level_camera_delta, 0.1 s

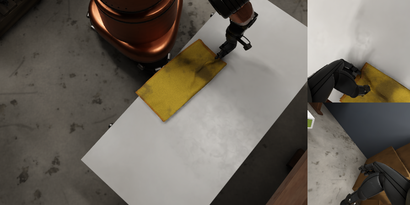R -533 969 687, 1 100 0, -66 1 -75, 81, tips 13 -10 103, 18 89 104, 3 90 105, -11 90 102. L 228 1194 530, -63 61 -49, -48 -79 -37, 21, tips 13 -16 105, 12 -63 105, 5 -36 62, -8 -34 56. Camera 1678, -3 96 27, 100 3 0

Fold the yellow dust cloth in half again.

R500500500 L499500498500500500499t500499500i500500500m499500500r501500500
